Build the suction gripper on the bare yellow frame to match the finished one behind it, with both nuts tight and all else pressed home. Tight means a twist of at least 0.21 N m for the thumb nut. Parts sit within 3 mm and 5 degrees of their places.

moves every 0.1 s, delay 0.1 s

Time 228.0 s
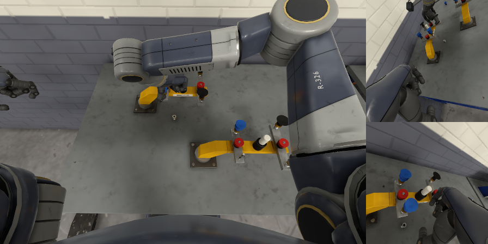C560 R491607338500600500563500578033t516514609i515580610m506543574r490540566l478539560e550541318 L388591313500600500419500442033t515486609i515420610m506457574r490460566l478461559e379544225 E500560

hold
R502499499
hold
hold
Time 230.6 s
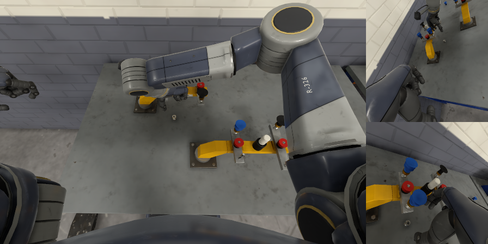C560 R491618338500600500563500578059t515506624i524581625m506579625r490540566l478539560e549547319 L388591313500600500419500442033t515486609i515420610m506457574r490460566l478461559e379544225 E500560

R502524499t500511500i500489500m500495500
R501526499t500511500i500495500m500496500e495514501
R501526499t500499500i500501500m500499500e493512500
R501527499t500503499i500498499m500495499r500500499l501500499
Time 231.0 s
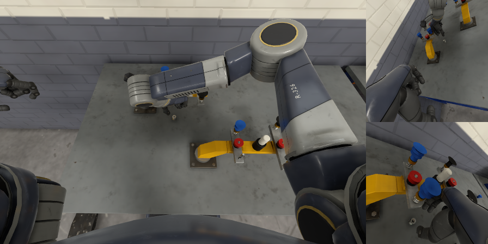C560 R491631338500600500563500578035t515520624i524570625m506570625r490540566l478539560e547554320 L388591313500600500419500442033t515486609i515420610m506457574r490460566l478461559e379544225 E500560

R501528498t500502500i500499500m500499500r501500500l501500500
R501529499t500505500i500498500r501500500
R502529499t500504501i500497501m500497501r500500501
R501518499t500505500i500496500m500496500r499500500e496508499
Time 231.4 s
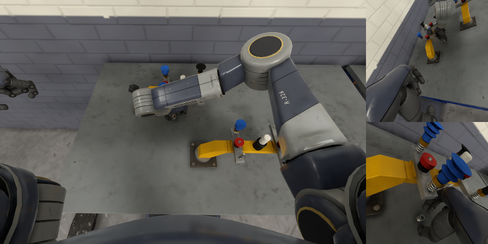C560 R492643338500600500563500578030t515523624i524568625m506568625r491540566l479539559e546562319 L388590313500600500419500442033t515486609i515420610m506457574r490460566l478461559e379544225 E500560

R500507499t500505500i500495500m500495500
Rt500506500i500494500m500495500
Rt500505500m500495500
Rt500505500i500495500m500495500
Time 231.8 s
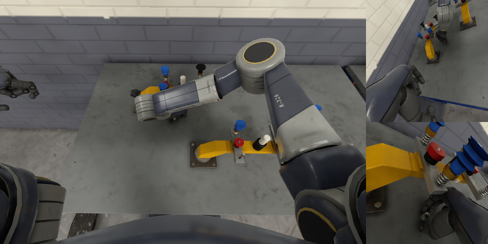C560 R491646338500600500563500578017t515529625i524562626m506561626r490540566l479539560e545562319 L388591313500600500419500442033t515486609i515420610m506457574r490460566l478461559e379544225 E500560

Rt500505500i500494500m500495500
Rt500505500i500494500m500495500
Rt500505500i500494500m500495500
R501496499t500503499i500498499m500499499
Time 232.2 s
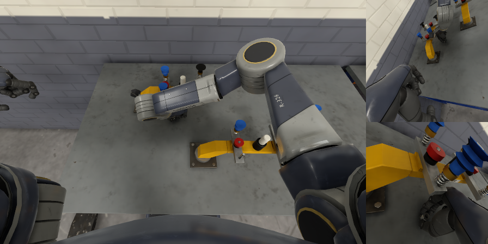C560 R491646338500600500563500578009t515532625i524557626m506557626r490540566l479539560e545562319 L388591313500600500419500442033t515486609i515420610m506457574r490460566l478461559e379544225 E500560

R501493499t500507497i499497498m500498498r500500499l500500499
R501488499t501512496i498496498m500496497r500500497l500500497
R501483499t501512496i498495498m500495497
R501481499i499494498r500500497
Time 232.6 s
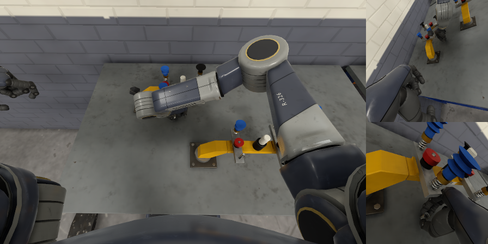C560 R491642338500600500563500578007t515534624i524556626m506556625r490540564l479540558e545561319 L388591313500600500419500442033t515486609i515420610m506457574r490460566l478461559e379544225 E500560

R502482498r500500497l501501498
R502486499l501501498
R501491499r500500497l501501498e500494500
R500495499t502510497r500500497l500500498e499496500
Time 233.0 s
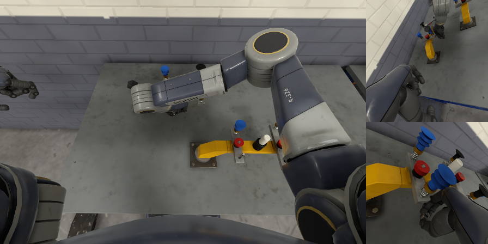C560 R492635338500600500563500578007t515535624i524556625m506556625r490540561l479540555e547558320 L388591313500600500419500442033t515486609i515420610m506457574r490460566l478461559e379544225 E500560

Re498497500 Le500500501
Rr500501497l500500498
hold
R501498499500499500500
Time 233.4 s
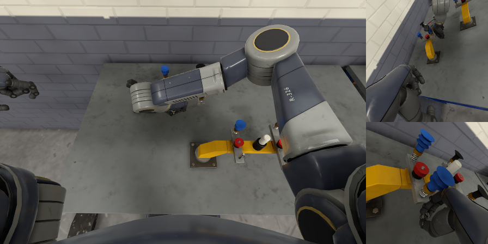C560 R491634338500600500563500578007t515535624i524556625m506556625r490541558l479541552e547556320 L388591313500600500419500442033t515486609i515420610m506457574r490460566l478461559e379544225 E500560

R502490498500494500500m500495498r500501499l500501499
R503480497500488500500
R505474495500484500500
R508473493500482500500i498493497r500501499l500500499e520477498
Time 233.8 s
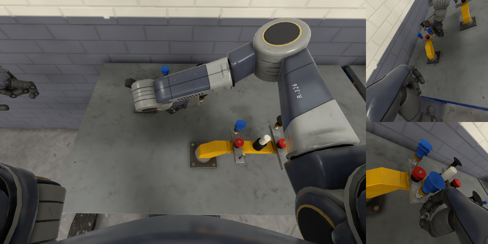C560 R492627337501600500550500587007t515535624i524556625m506556625r490541557l478542552e552551320 L388591313500600500419500442033t515486609i515420610m506457574r490460566l478461559e379544225 E500560

R510474491501482500500e524476497
R512475488501482500500e526477495
R514477486500482500500
R515480485500482500500
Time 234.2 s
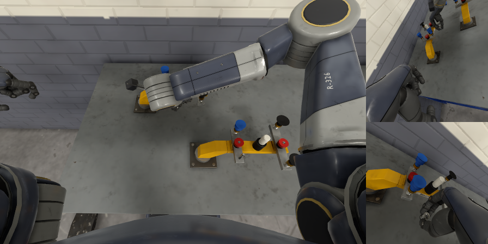C560 R497617332500600501525499597007t515534624i524556625m506556625r490542556l478541551e563541318 L388591313500600500419500442033t515486609i515420610m506457574r490460566l478461559e379544225 E500560

R517482484500482500500
R518483483500482500500
R519485482500482500500e535485485
R519486481500482500500e537487482
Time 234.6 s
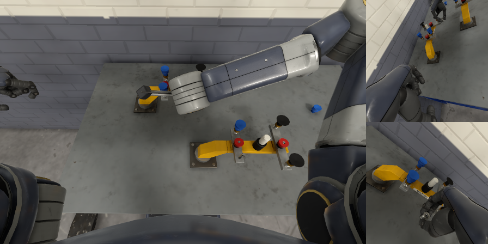C560 R503610327500600502501498600007t515534624i524556625m506556625r490542556l478541551e574536315 L388591313500600500419500442033t515486609i515420610m506457574r490460566l478461559e379544225 E500560

R518487481500482500500e541502483
R519487481500482500500e544510480
R520487481500482500500e546516477
R520487481500482500500e547518473
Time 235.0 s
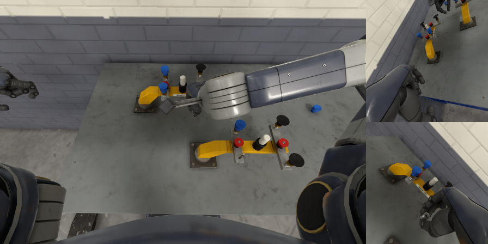C560 R512603318500600502470498595007t515534624i524556625m506556625r490542556l478541551e597537304 L388591313500600500419500442033t515486609i515420610m506457574r490460566l478461559e379544225 E500560

R520487481500482501500e544523468
R520487481500482500500e542521464
R520488480500482500500
R520488480500481500500
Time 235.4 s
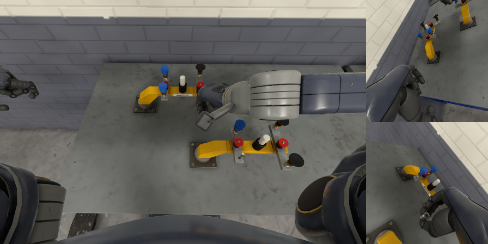C560 R521598310499600502446498584007t515534624i524556625m506556625r490542556l478541551e615545289 L388591313500600500419500442033t515486609i515420610m506457574r490460566l478461559e378544226 E500560

R519488481500481500500
R519487481500482500500
R519488481500482500500
R520490481499481500500
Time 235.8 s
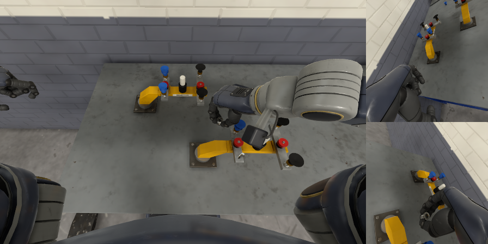C560 R528593303498600503427497568007t515534624i524556625m506556625r490542556l478541551e624550274 L388591313500600500419500442033t515486609i515420610m506457574r490460566l478461559e378544226 E500560

R521493480499481500500
R521495480500482500500
R521499479500482500500
R521504480499481500500
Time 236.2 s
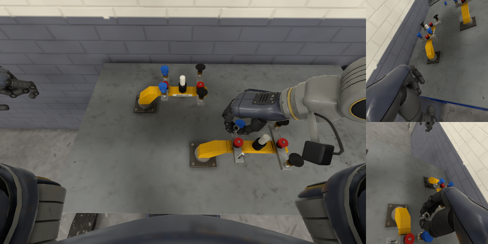C560 R537590294497600502410496543007t515534624i524556625m506556625r490542556l478541551e629567252 L388591313500600500419500442033t515486609i515420610m506457574r490460566l478461559e378544226 E500560

R519511482499481500500e495530475
R517518485499481499500e494527479
R512523488499482499500e493526487
R508526492499482500500t503511497i498494498r499501500e492524494
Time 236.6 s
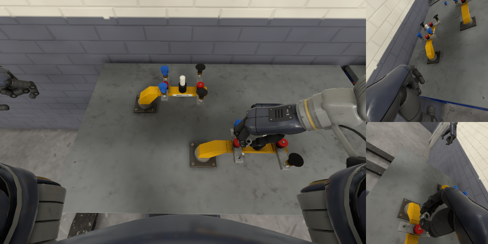C560 R544596288496600501402496520007t515534624i524556625m506556625r490542556l478541551e628577244 L388591313500600500419500442033t515486609i515420610m506457574r490460566l478461559e378544226 E500560

R505525495500485500500e493518496
R502521497500489499500
R501512498500494499500
hold
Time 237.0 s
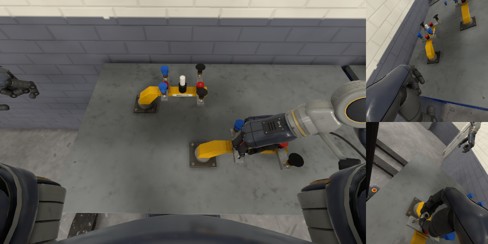C560 R545606287497600500400497499007t517534624i523557625m506556625r490543556l478541551e625586242 L388591313500600500419500442033t515486609i515420610m506457574r490460566l478461559e378544226 E500560

hold
hold
R500501499
R501503500
R501503499t500510497m499496499
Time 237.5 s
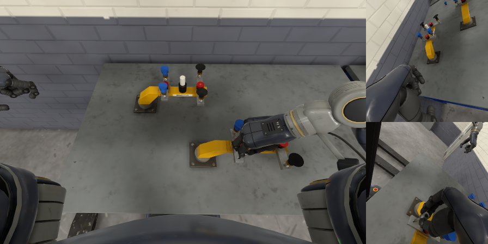C560 R545607287497600500400497499007t517534624i523557625m506556625r490543556l478541551e624586242 L388591313500600500419500442033t515486609i515420610m506457574r490460566l478461559e378544226 E500560

R501502499
R500502499
R500502499
hold
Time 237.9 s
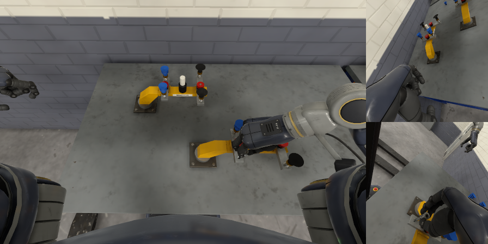C560 R546608287497600500400497500007t516535624i523557625m505556625r490543556l478541551e624587241 L388591313500600500419500442033t515486609i515420610m506457574r490460566l478461559e378544226 E500560

R501502498
R501502498
R501502499
R501502499
